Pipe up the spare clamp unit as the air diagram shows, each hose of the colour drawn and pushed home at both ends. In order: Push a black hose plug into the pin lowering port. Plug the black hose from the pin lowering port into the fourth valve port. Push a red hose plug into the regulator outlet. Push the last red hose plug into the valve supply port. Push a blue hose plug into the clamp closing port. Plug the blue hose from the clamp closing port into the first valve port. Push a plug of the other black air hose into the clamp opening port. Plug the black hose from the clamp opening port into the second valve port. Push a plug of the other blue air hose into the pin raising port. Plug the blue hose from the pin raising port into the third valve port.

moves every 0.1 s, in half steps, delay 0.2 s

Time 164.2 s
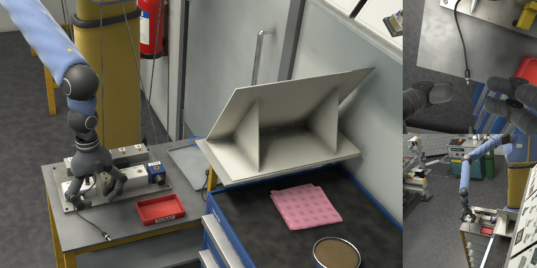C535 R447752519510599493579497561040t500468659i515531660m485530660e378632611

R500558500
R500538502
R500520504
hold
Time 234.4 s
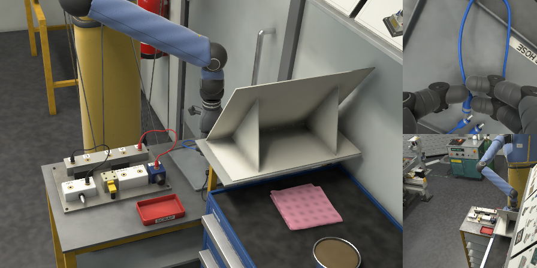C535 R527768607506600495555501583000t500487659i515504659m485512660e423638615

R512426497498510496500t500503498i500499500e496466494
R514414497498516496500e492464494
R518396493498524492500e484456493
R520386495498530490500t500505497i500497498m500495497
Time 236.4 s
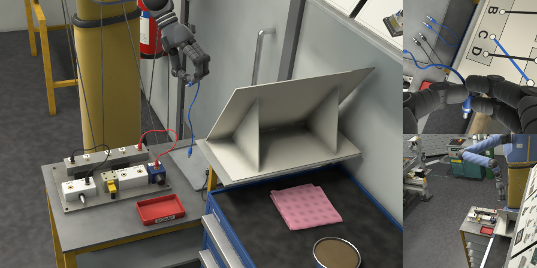C535 R510686581549577460555437446000t500487659i515503660m485512661e356621615

R399500424525546441500e363532570
R398500420527544441500e375524569
R398502416526540443500e395512565
R398506412526536445500e412506558
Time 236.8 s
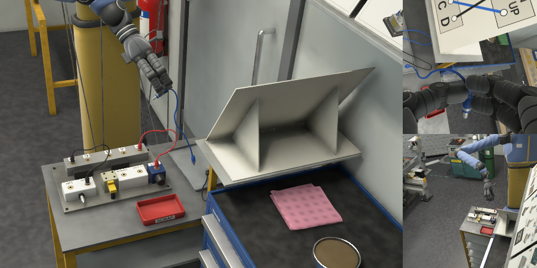C535 R486686562560562450496439421000t500487659i515503659m485512661e326627627

R400512410522532449500e432506549
R402522412520526453500e448508540
R410526420516520461500e463506530
R419524425513518467500
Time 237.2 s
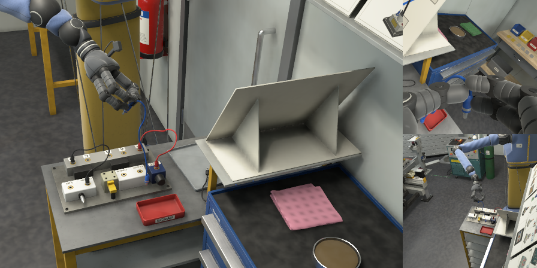C535 R465687543567547442454465418000t500487659i515503659m485512661e308629639

R431524435511514474500
R438524445509510480500
R448522454505506486500
R458520464502504492500
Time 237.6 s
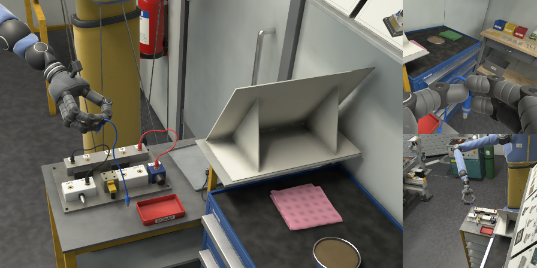C535 R447693527569537438438488423000t500487659i515503659m485512661e302630643

R473518475
R481514485
R492508494
R498500502
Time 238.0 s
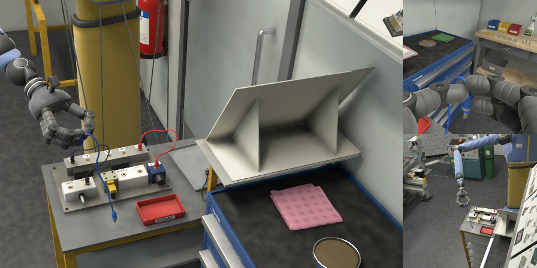C535 R438697518570534437435495424000t500487659i515503659m485512661e302631644

hold
hold
hold
hold
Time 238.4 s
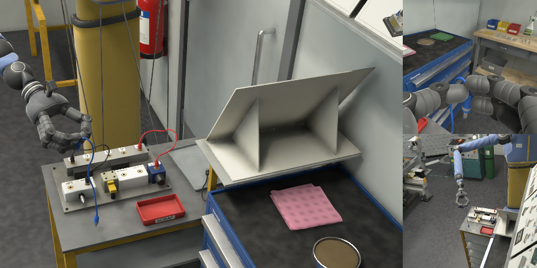C535 R437699517570534437435494424000t500487659i515503659m485512661e302632644

hold
hold
hold
hold
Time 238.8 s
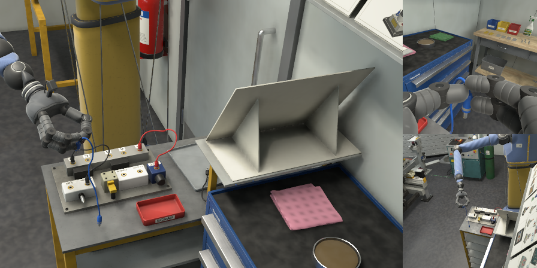C535 R437699517570534437435494424000t500487659i515503659m485512661e302632644

hold
hold
hold
hold
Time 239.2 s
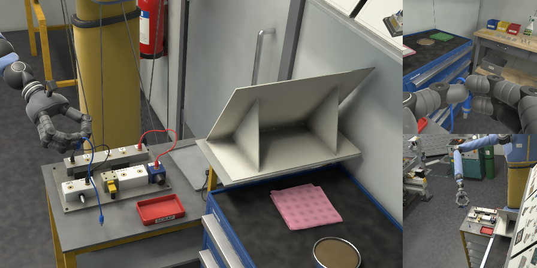C535 R437699517570534437435494424000t500487659i515503659m485512661e302632644

hold
hold
hold
hold
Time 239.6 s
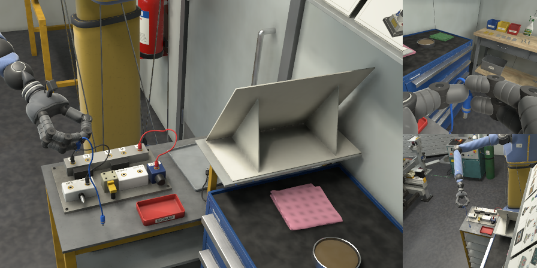C535 R437699517570534437435494424000t500487659i515503659m485512661e302632644

hold
hold
hold
R497510524
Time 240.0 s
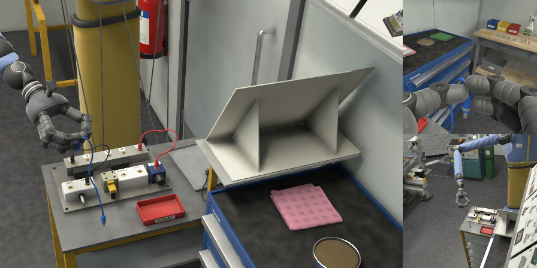C535 R437699517570534437435494424000t500487659i515503659m485512661e302632644

R496528546
R504546556500500498500
R518558557
R530562557e514522491
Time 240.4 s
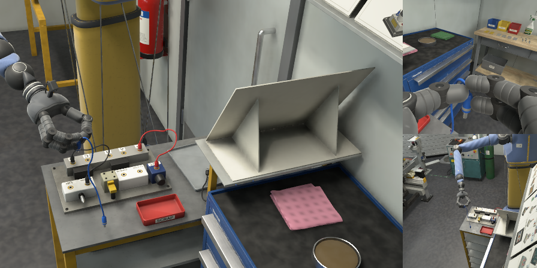C535 R436702521570534437435494424000t500487659i515503659m485512661e300632645

R539558558498500498500e519524487
R543548560494500494500
R545540566490500490500
R545538570487500489500
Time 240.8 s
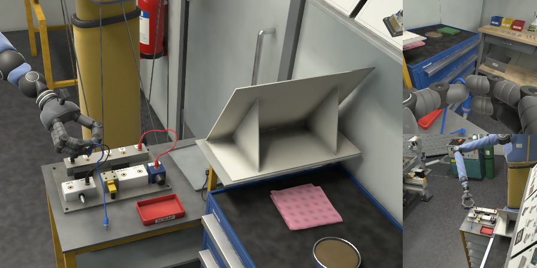C535 R442715533570533437435495424000t500487659i515503659m485512661e302635645

R547536570485500485500
R547538568483500485500
R545542566483500485500
R543548562483500485500e548572488
